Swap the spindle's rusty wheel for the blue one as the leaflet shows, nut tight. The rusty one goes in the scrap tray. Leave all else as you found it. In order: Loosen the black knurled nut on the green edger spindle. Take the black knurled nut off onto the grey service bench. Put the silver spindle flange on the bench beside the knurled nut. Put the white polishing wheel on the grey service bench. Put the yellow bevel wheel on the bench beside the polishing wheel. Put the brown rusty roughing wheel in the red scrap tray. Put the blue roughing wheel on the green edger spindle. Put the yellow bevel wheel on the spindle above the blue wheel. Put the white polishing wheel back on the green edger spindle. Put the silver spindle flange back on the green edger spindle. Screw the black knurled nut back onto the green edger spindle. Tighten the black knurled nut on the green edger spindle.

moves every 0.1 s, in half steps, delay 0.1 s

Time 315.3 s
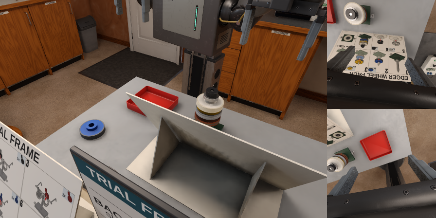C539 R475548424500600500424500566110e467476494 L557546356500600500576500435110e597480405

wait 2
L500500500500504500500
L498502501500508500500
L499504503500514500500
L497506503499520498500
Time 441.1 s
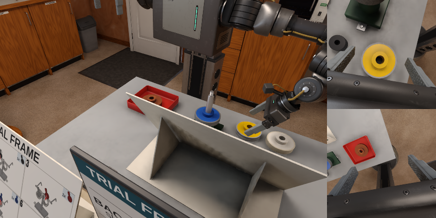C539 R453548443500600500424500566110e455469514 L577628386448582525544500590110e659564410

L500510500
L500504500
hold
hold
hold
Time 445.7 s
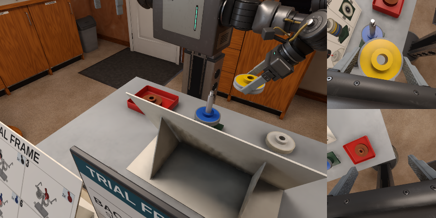C539 R453548443500600500424500566110e455469514 L562586387449582525544500590089e650551398

L422494509
L426496507
L432498507
L444504505
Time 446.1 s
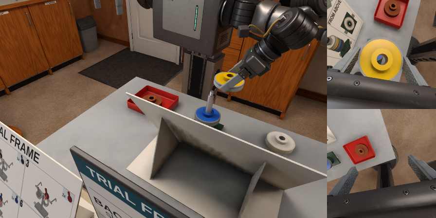C539 R453548443500600500424500566110e455469514 L547585389449582525544500590089e640550388

L453508504
L467514501
L477518502
L490520501
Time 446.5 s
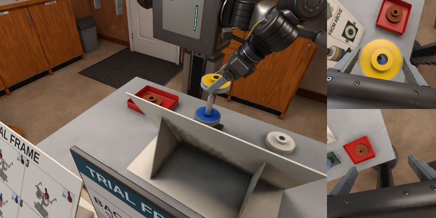C539 R452548443500600500424500566110e455469514 L539588389448582525544500590089e633549382

L498518501
hold
hold
hold
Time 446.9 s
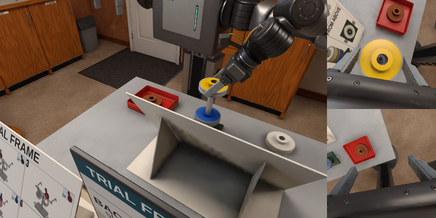C539 R453548443500600500424500566110e455469514 L538591389448582525544500590089e632551382

L501502502
L501506502
L501512502
L500512500
L500514500
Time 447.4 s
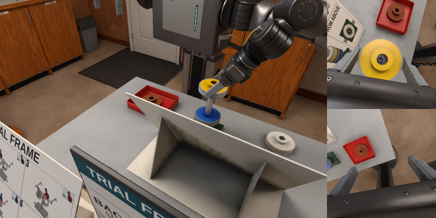C539 R453548443500600500424500566110e455469514 L538592389448582525544500590089e633551382

L501514502
L501514502
L501514502
L501514502
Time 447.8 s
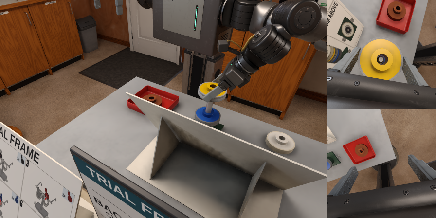C539 R453548443500600500424500566110e455469514 L538596389448582525544500590089e633552383

L499514503
L500512500
L500510500
hold
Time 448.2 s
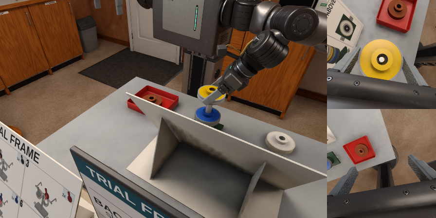C539 R453548443500600500424500566110e455469514 L538599389448582525544500590089e634553383

hold
L501498502
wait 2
L500504500
L501510502
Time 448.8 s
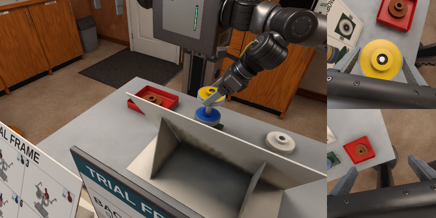C539 R453548443500600500424500566110e455469514 L538600389448582525544500590089e634553383

L501516502
L501518502
L501522502
L501524502
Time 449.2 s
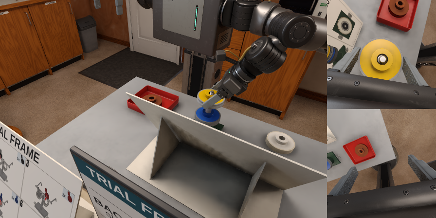C539 R453548443500600500424500566110e455469514 L538603389448582525544500590089e634554383

L501524504
L503522503
L503522503
L501520504
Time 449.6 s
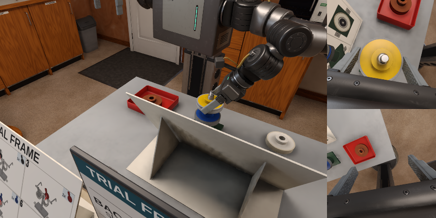C539 R453548443500600500424500566110e455469514 L538608389448582525544500590089e635555383

L501516504
L501514504
L501512504
L501510502
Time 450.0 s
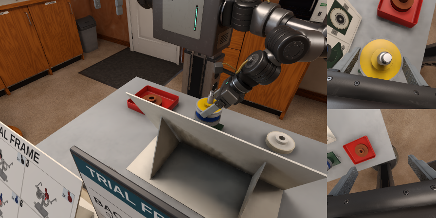C539 R452548443500600500424500566110e455469514 L538612389448582525543500590089e635556383

L501508502
L501504502
L501502502
hold
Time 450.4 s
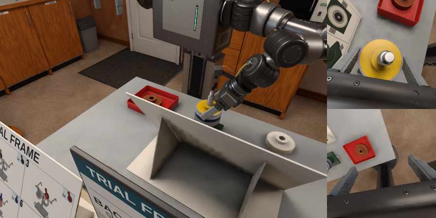C539 R453548443500600500424500566110e455469514 L538614389448582525544500590089e635557383

hold
L501502502500500500521
hold
hold
hold
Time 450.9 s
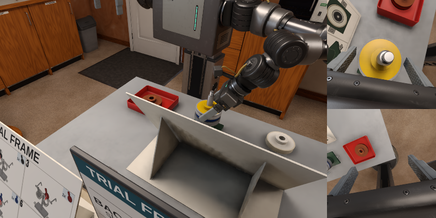C539 R453548443500600500424500566110e455469514 L538614390448582525544500590110e635557383

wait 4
L509498497
L520498491
L531496485
L539496480
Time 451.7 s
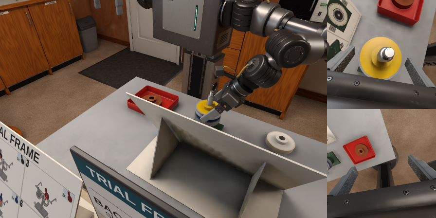C539 R452548443500600500424500566110e455469514 L539614389448582525544500590110e636557385

L553494475
L564494471
L572494470
L578496470
